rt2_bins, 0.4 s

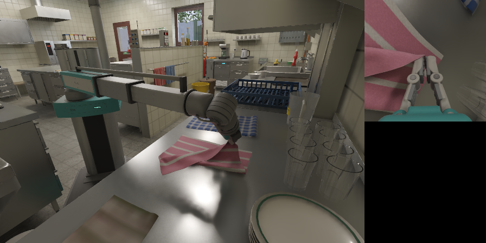R 730 641 61, -40 47 -79, -1 86 51, 2. Camera 1215 336 376, -89 23 -40, 26 97 -3

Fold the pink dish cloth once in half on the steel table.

0 127 129 125 121 125 127 255
